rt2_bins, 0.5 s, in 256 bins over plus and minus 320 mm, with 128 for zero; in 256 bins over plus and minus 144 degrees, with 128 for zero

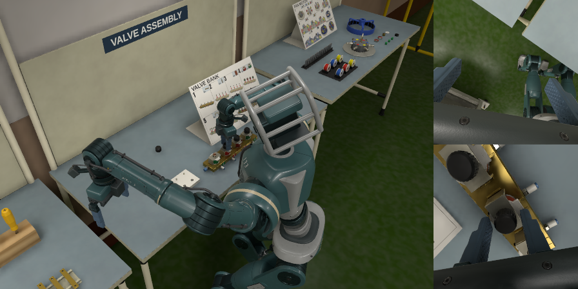R 317 -263 892, -1 0 -100, -75 66 1, 38. L 395 427 1188, 0 0 -100, 0 -100 0, 110. Base. Camera -145 960 2039, 29 -69 -66, -92 -38 0

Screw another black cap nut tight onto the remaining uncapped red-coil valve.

0 128 128 128 128 128 117 204 128 128 128 128 128 128 0 128 128 128
